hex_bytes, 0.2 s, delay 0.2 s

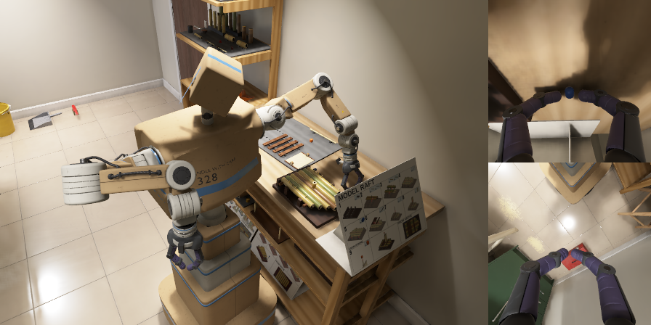R -156 787 565, -7 100 -1, 99 7 -13, 3, tips 0 -10 146, 0 10 146. L 502 1004 1131, 20 93 -32, 84 0 54, 24, tips 0 21 130, 0 -20 131. Base. Camera 1010, 0 60 80, 100 -1 0

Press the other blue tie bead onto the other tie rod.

800800800800800800FA080080080080080080080380080B800800800CFB800800800800800800800800800
